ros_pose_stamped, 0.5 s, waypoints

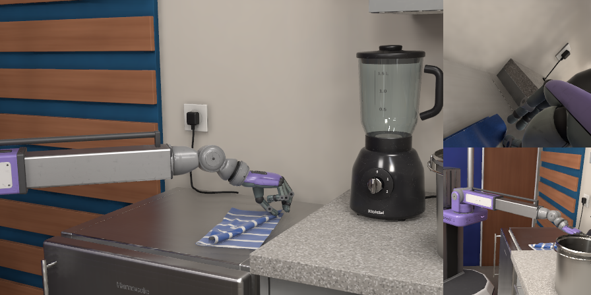R 1028 -37 875, 37 -5 -93, 92 -13 37, 15, tips 15 33 122, 24 62 123, 6 63 123, -9 31 75, -18 32 66. Camera 486 -1565 1332, 24 95 -18, 97 -25 -2
pose: {position: {x: 1.0283, y: -0.0373, z: 0.8747}, orientation: {x: 0.740, y: 0.645, z: 0.124, w: 0.145}}
gripper: {position: 0.0147}
thumb: {thumb_x: 0.0151, thumb_y: 0.0330, thumb_z: 0.1216}
index: {index_x: 0.0236, index_y: 0.0625, index_z: 0.1227}
middle: {middle_x: 0.0064, middle_y: 0.0629, middle_z: 0.1229}
ring: {ring_x: -0.0089, ring_y: 0.0310, ring_z: 0.0754}
little: {little_x: -0.0179, little_y: 0.0316, little_z: 0.0664}

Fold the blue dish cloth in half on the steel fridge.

pose: {position: {x: 1.0243, y: -0.0398, z: 0.9026}, orientation: {x: 0.764, y: 0.622, z: 0.110, w: 0.132}}
gripper: {position: 0.0317}
thumb: {thumb_x: 0.0151, thumb_y: 0.0241, thumb_z: 0.1216}
index: {index_x: 0.0236, index_y: 0.0708, index_z: 0.1227}
middle: {middle_x: 0.0064, middle_y: 0.0715, middle_z: 0.1229}
ring: {ring_x: -0.0090, ring_y: 0.0311, ring_z: 0.0777}
little: {little_x: -0.0183, little_y: 0.0322, little_z: 0.0706}
